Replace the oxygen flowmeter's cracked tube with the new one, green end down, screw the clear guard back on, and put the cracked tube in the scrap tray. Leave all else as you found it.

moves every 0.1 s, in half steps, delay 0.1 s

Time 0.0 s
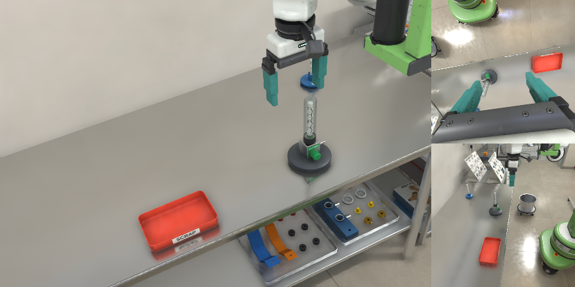C540 R520625434500600500409500459094e578603486

hold
B503500500
B510501500
B518502500
B524502500
B527502500
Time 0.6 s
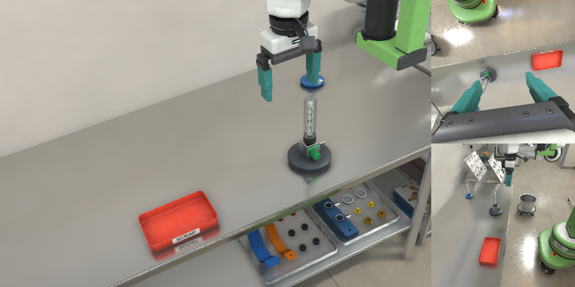C540 R517625439500600500409500459094e576603490

B527503500
B524503500
B518502500
B509500500
hold
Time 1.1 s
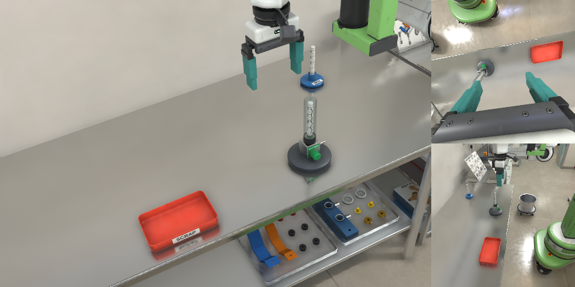C540 R511625450500600500409500459094e569603502

hold
hold
R512512514500510500500e530492511
R527524528500520500500e561480519
R539536544500528500500e591464523
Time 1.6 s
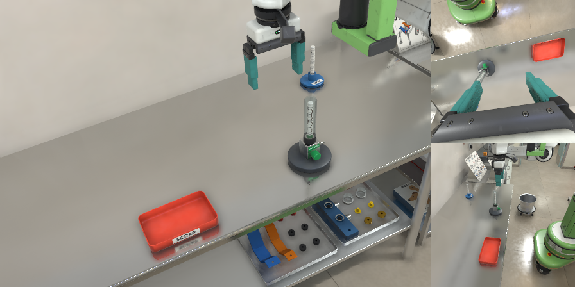C540 R513627452500600500407500464094e571602503

R543544552500534500500e606452522
R549554558500540500500e613448515
R550558561500542500500e610450504
R550556563500540500500e603480500
R551558562500540500500e587522495
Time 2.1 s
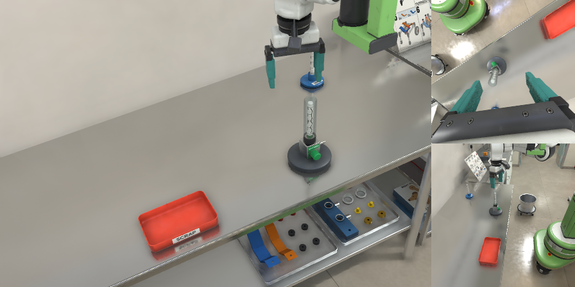C540 R526641467500600500400500498094e599590507

R546550551500538500500e576532495
R539552540500536500500
R524544526502528501500
R510534511502518501500
R502520501500508500500
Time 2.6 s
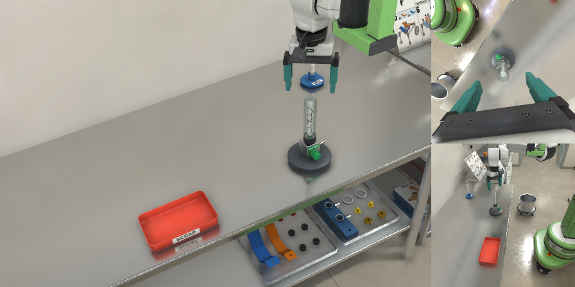C540 R535655478500600500404500529094e617599505

hold
hold
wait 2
R501520503500490500460
R501542505500482500460
R501550503500484500460
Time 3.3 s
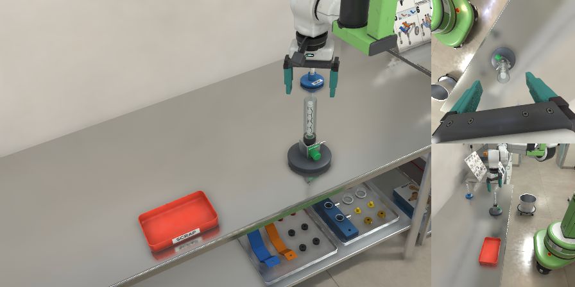C540 R535659478500600500403500526094e618603504

R501550498502490501500
R501550498502494501500
R501548498500498500463e500526496
R498542499e499520497
R500532500
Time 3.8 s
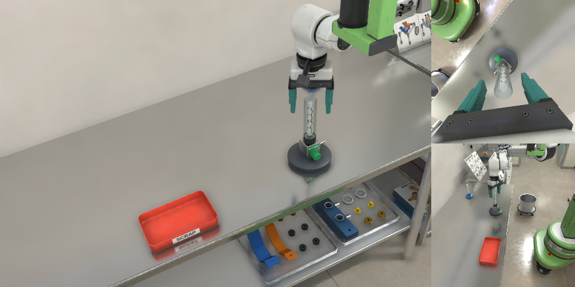C540 R536671478500600500402500519071e618610503

R500518500
hold
hold
R500498500500500500472
hold
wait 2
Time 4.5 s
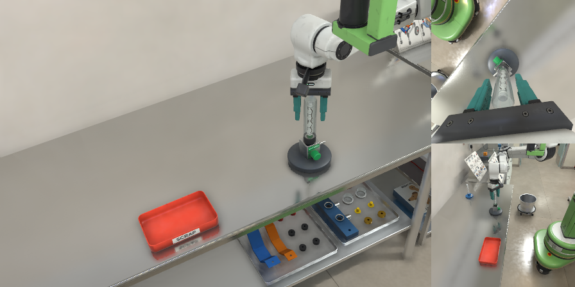C540 R535676478500600500402500519052e618612503

hold
hold
hold
hold
hold
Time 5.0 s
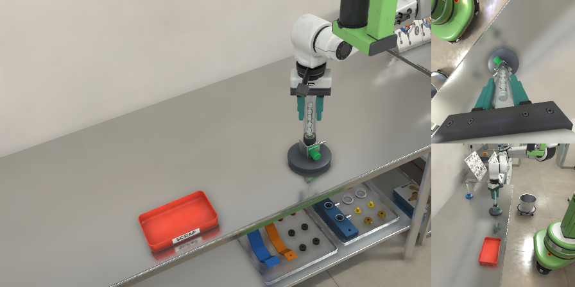C540 R535676478500600500402500519033e618612503

hold
R500502500500486500500
R500504500500470500500
R500504500500452500500
R500504500500434500500
R500504500500412500500e494470506
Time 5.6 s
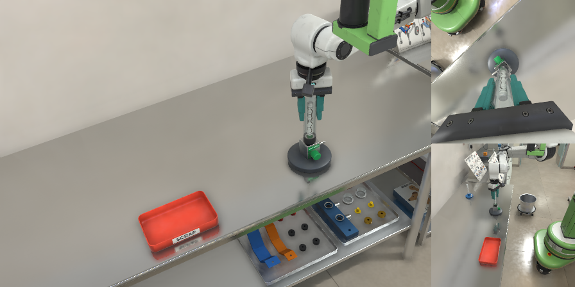C540 R536676478500600500400500494033e618610503

R500504500500396500500e493462508
R502504501500390500500e494464506
R502504501500388500500e495468504
R503504499500388500500e493468503
R501504498500388500500e491466504
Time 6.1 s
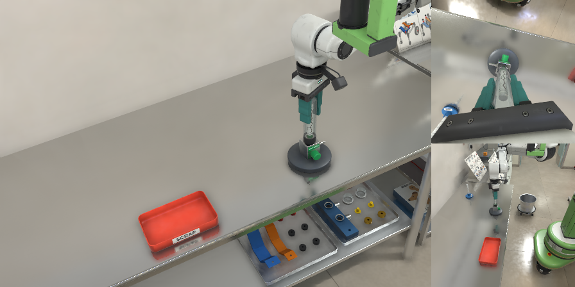C540 R536676479500600500448500414033e616600505

R501502498500388500500e491466504
R501502498500388500500e491470504
R501502498500388500500e492470502
R500500500500388500500e490468501
R501500498500388500500e488470500
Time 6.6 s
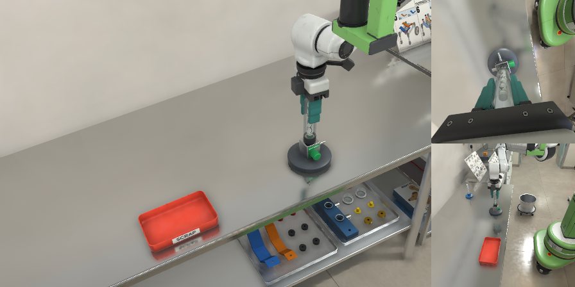C540 R536676479500600500547500412033e613591505

R501500498500388500500e488470500
R501500498500388500500e488470500
R503500499500390500500
R503500499500390500500
R503500499500390500500
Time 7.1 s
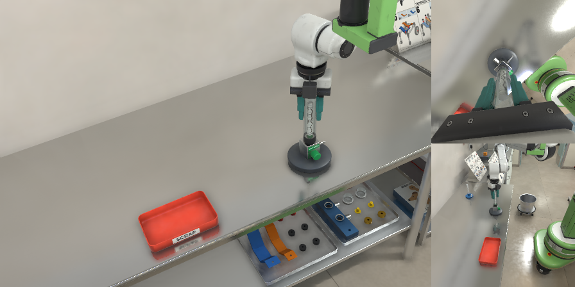C540 R536675479500600500600500496033e610583505

R503500499500390500500e486470496
R503500499500390500500e486468496
R503500499500390500500e486472496
R503500499500390500500e486474496
R503500499500390500500e487474494
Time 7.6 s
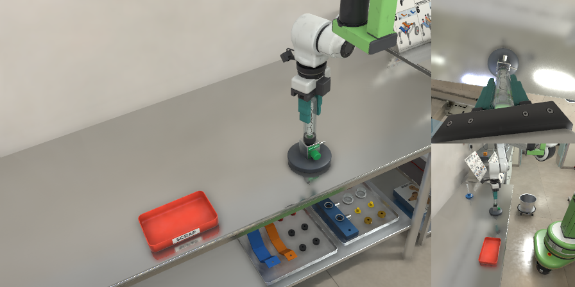C540 R535675479500600500555500583033e607575505

R503500499500396500514
R503502499500434500509
hold
hold
R501500498500500500500
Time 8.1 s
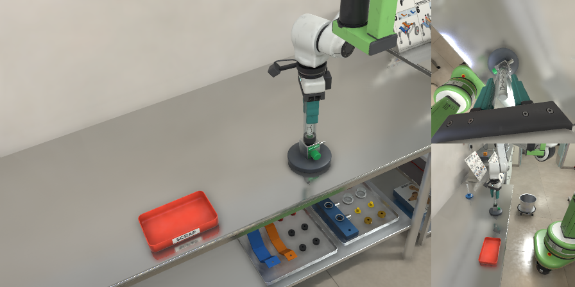C540 R536676479500600500498500600046e605573504

hold
R500498500500508500500
R499498502500546500500
R500498500500586500500
R500500500500606500500e510522503
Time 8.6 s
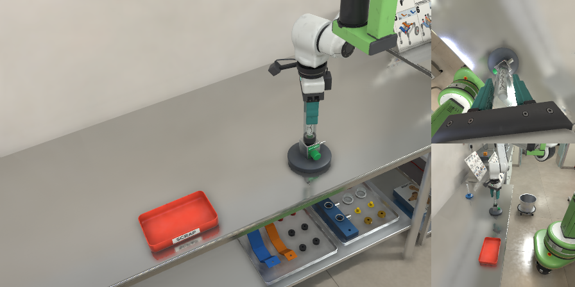C540 R536675479500600500521500598042e607575504

R500498500500610500500e508520502
R500498500500610500500e511524502
R500500500501610498500e514526504
R500500500500610500500e511528502
R500498500500608500500e512526503
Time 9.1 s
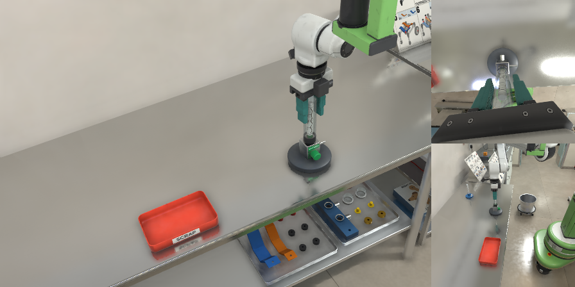C540 R536675479500600500591500542042e609580505

R501500498500608500500e511528502
R500500500500610500500e509528501
R500500500500610500500e507528500
R500500500501610498500
R501500498500610500500
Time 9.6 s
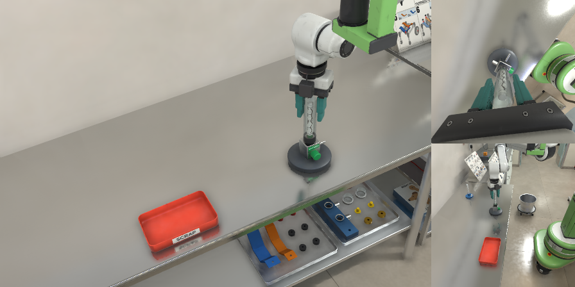C540 R536675479500600500577500436042e613589505

R500498500500610500500
R500500500500610500500e507526500
R500502500500608500500e505524499
R501500498500608500500e508530498
R500500500500610500500e507532497
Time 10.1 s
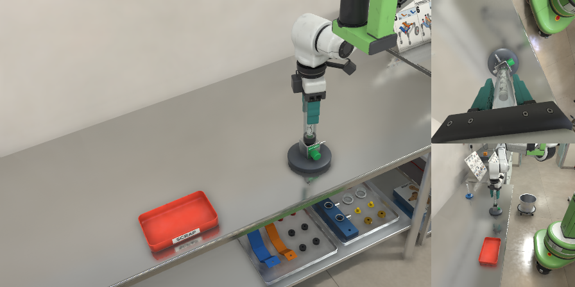C540 R536676479500600500486500401042e616597505

R500500500500610500500e505532496
R500500500500610500500e505532496
R500500500500610500500e505534496
R500498500500610500500e506534494
R501500498500608500500e506534494
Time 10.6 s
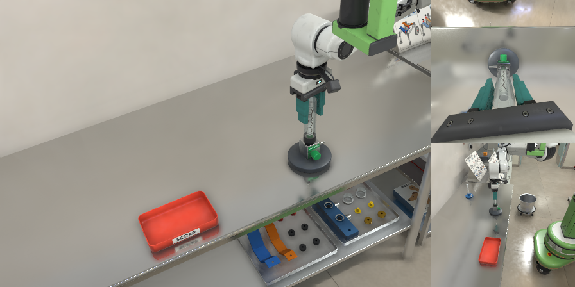C540 R536675479500600500408500461042e617606504

R500500500500602500500e504532493
R500500500500564500500
hold
R501502498500504500500
R500500500500500500482
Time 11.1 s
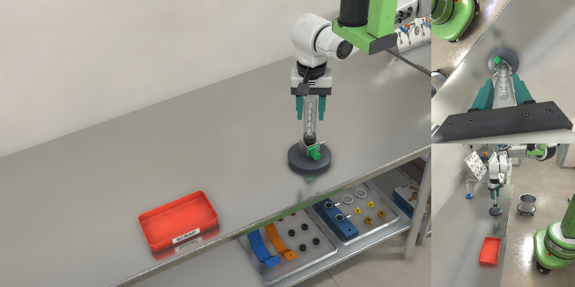C540 R536676479500600500402500519042e618611503

hold
hold
hold
hold
hold
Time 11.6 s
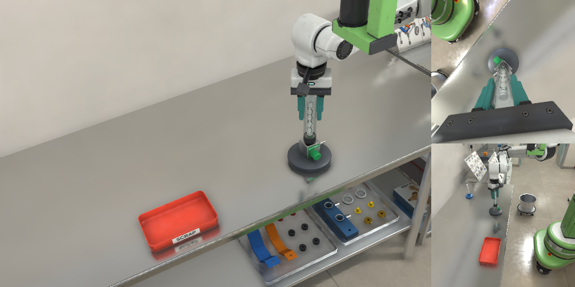C540 R536676479500600500402500519033e618611503

hold
hold
R501498498500456500500
R501498498500410500500
R501498498500390500500e493460508
R503496499500388500500e493456508
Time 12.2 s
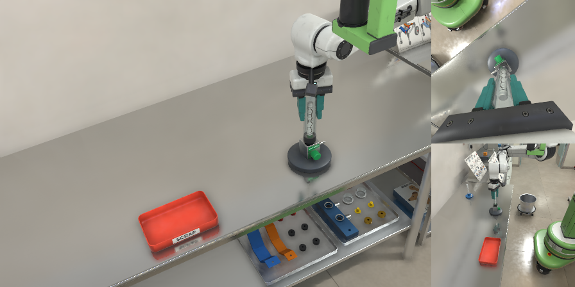C540 R536676479500600500403500477032e617606504

R503496499500388500500e492462505
R503496499500390500500e491464504
R503498499501390498500e491466504
R503498499501388498500e491466504
R503498499500388500500e491464504
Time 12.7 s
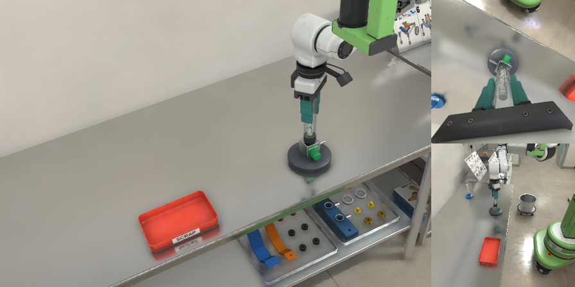C540 R536675479500600500469500405032e615597505

R503498499500388500500
R503498499500388500500
R503498499501390498500
R503498499501390498500e490466501
R503498499500388500500e487462499
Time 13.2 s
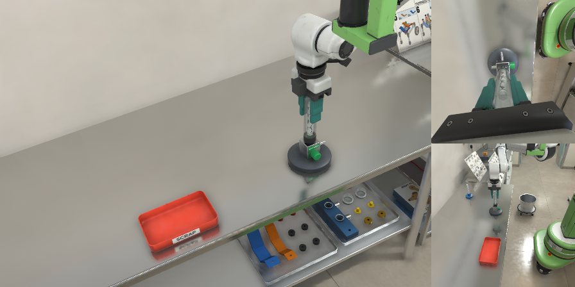C540 R536675478500600500565500424032e613589506

R502498501500388500500
R502498501500388500500
R502498501500390500500
R502498501500390500500e488468497
R502498501500388500500e486464496
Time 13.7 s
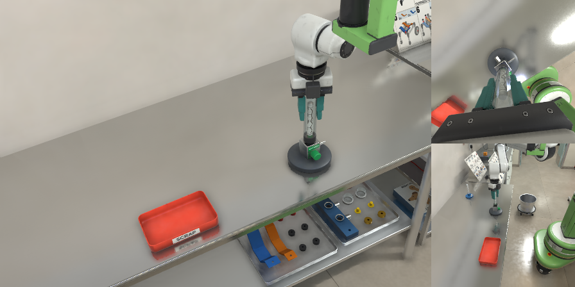C540 R536675478500600500599500516032e610582505

R502496501500388500500
R502496501500390500500
R502496501501390498500
R502496501501388498500e484468495
R502496501500396500514e485468493
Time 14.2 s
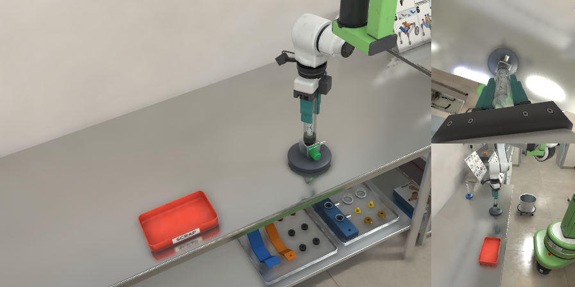C540 R536675479500600500537500593032e607575504

R500496500501436498510
R500496500501476498500
hold
hold
hold
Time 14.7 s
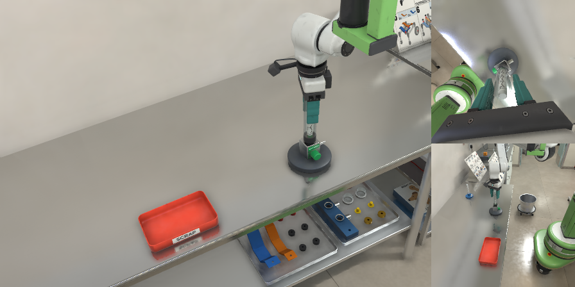C540 R536675479500600500498500600042e605572504

R500500500500508500500
R500500500500546500500
R500500500500586500500
R501500498500606500500e514524504
R500500500502610501500e512524503
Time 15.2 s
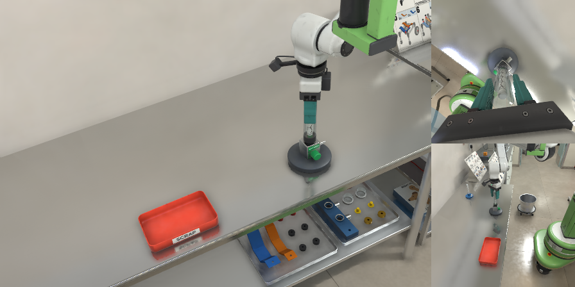C540 R536675479500600500540500592042e607576504

R500502500502610501500e511526505
R500500500500608500500e511526505
R500500500500608500500e512526503
R500500500500610500500e511528502
R500500500500610500500e512526503
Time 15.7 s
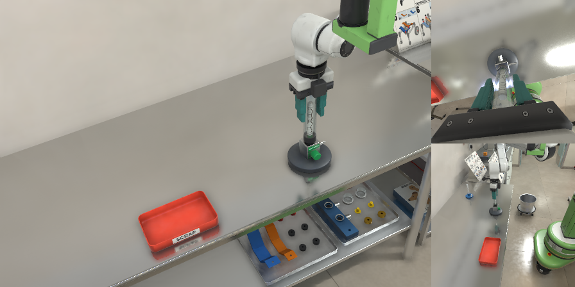C540 R536675479500600500599500513042e610583505

R500498500500610500500e511526502
R501502498500610500500e513530501
R500500500500610500500e510528499
R500500500500608500500
R500498500500608500500
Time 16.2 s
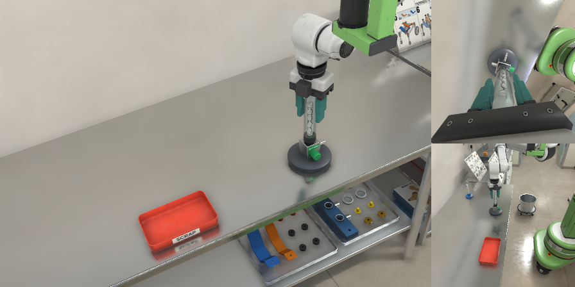C540 R536675479500600500570500429042e613589505

R500498500500610500500
R500500500500610500500e505528499
R500500500500610500500e504526498
R500500500500610500500e504528498
R498500499500610500500e507534497
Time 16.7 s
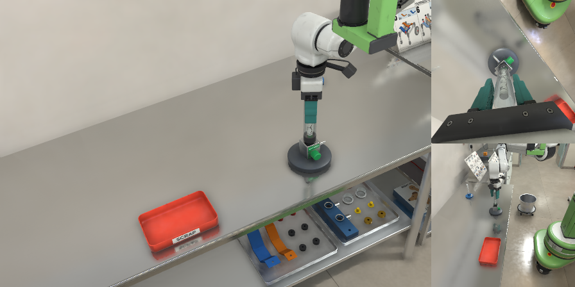C540 R536675479500600500476500403042e615597505

R501498498500610500500e505532496
R501498498500608500500e505530496
R500502500500608500500e505534496
R500498500500610500500e506532494
R500498500500602500500e504532493
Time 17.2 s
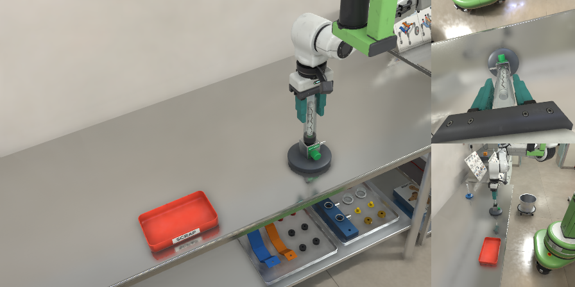C540 R536675479500600500402500480042e618608504

R500500500500564500500e502520497
R501502498500524500500
R500498500
R500498500500500500482
hold
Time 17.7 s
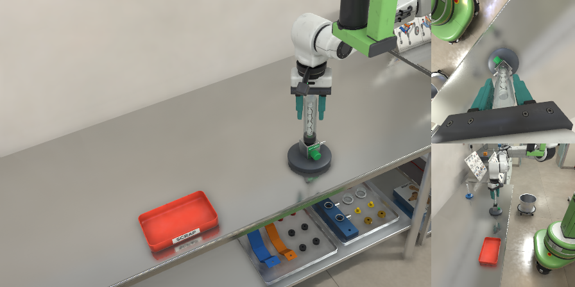C540 R536675479500600500402500520042e618610503

hold
hold
hold
hold
hold
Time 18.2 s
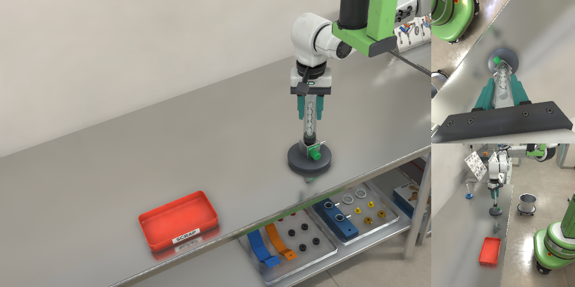C540 R536675479500600500402500520033e618610503

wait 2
R500498500500454500500
R501498498500408500500e495470504
R500498500500392500500e490462505
R500498500500390500500e490464505
R500498500500390500500e492466505
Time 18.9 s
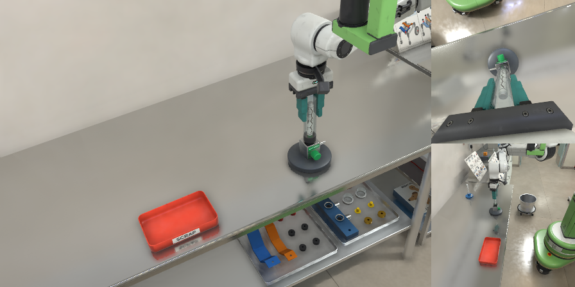C540 R536675479500600500414500448033e617604504

R500498500500390500500e495466504
R502498501500390500500e493468503
R502498501500390500500e493466503
R502498501500390500500e493468503
R502498501500390500500e495470501
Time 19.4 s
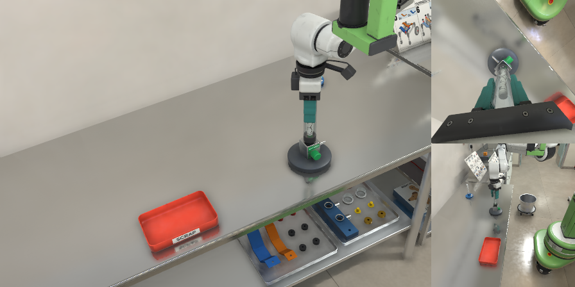C540 R536675479500600500500500400033e614595505

R502498501500392500500e495470501
R502498501500392500500e491470499
R502498501500390500500e491470499
R502500501500390500500e491472499
R502500501500390500500e488470500
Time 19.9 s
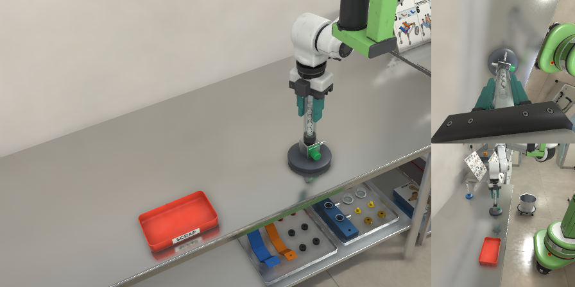C540 R536675479500600500580500440033e613589505

R502500501500390500500
R502500501500390500500
R502498501500390500500
R502498501500390500500e489470495
R502500501500392500500e486468496
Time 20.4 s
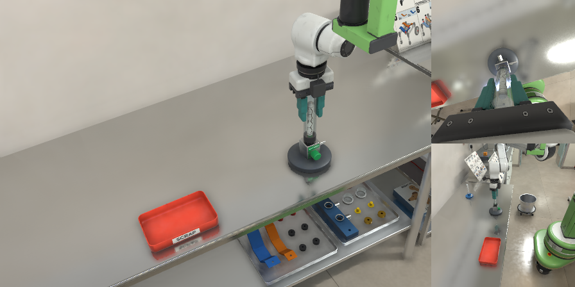C540 R536675479500600500588500547033e609580505

R502500501500392500500
R502500501501390498500
R500500500501390498500
R502500501500398500514
R502500501500436500509
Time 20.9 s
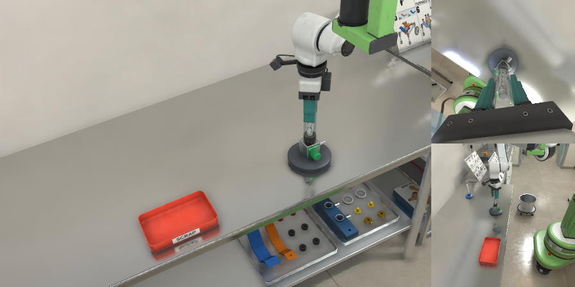C540 R536675479500600500509500600033e607574504

R500500500501476498500
hold
R500498500500508500500
R500498500500546500500e504504500
R500498500500586500500e509514501
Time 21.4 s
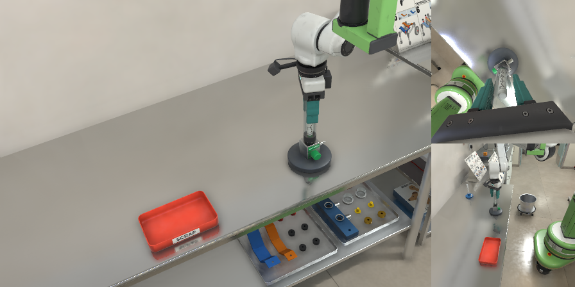C540 R536675479500600500512500599042e606574504

R500500500500606500500e512522503
R500500500500610500500e511524505
R500500500502610501500e511524505
R501500498502610501500e512526503
R501500498500610500500e512526503
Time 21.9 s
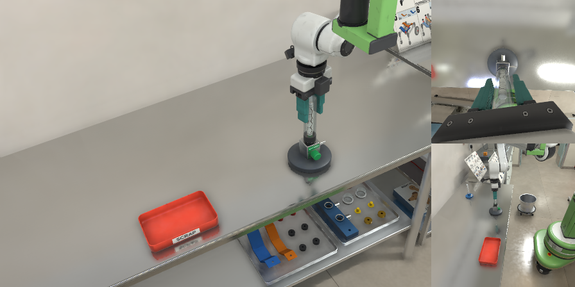C540 R536675479500600500591500542042e609580505

R498498499500610500500e511526502
R498498499500610500500e511526502
R500500500500608500500e509528501
R500500500500608500500e509526501
R500500500500610500500e509528501
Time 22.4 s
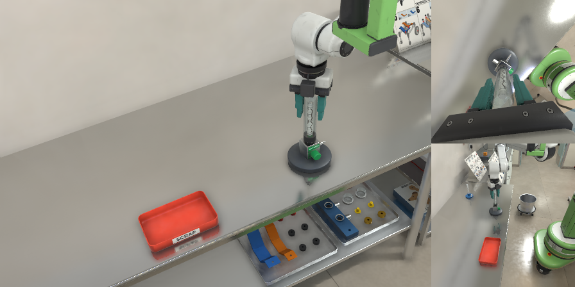C540 R536675479500600500589500454042e612586505

R500500500500610500500e509528501
R500500500500610500500e507528500
R500500500500610500500e510532499
R500500500500610500500e507530500
R501502498500608500500e508532498
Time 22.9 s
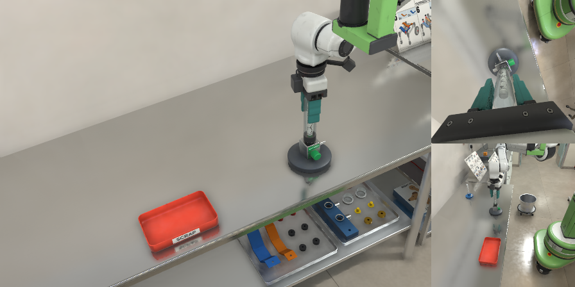C540 R536675479500600500495500400042e615595505

R500498500500608500500e508526498
R502498501500610500500
R502500501500610500500
R500498500500610500500
R498500499500610500500e502528497
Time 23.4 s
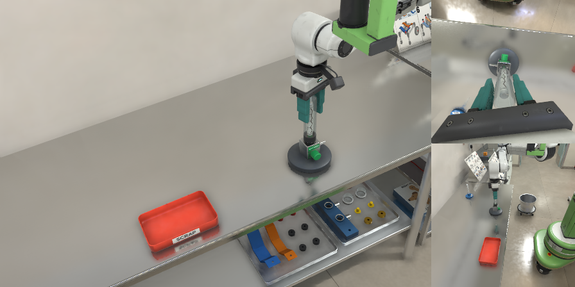C540 R536675479500600500412500452042e617604504

R499500497500610500500e502526497
R499500497500602500500e503528495
R501500498500564500500
hold
hold
